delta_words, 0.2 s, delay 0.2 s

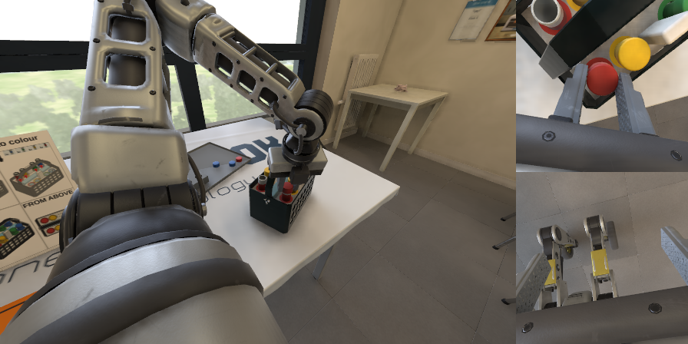R 369 144 -91, 0 100 0, 53 0 -85, 110. L 76 285 334, -2 95 31, 100 -1 10, 29. Base. Head 58 36. Camera 1191, 0 59 81, 100 0 0

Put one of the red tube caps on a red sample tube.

L down 3 close 29 E500500
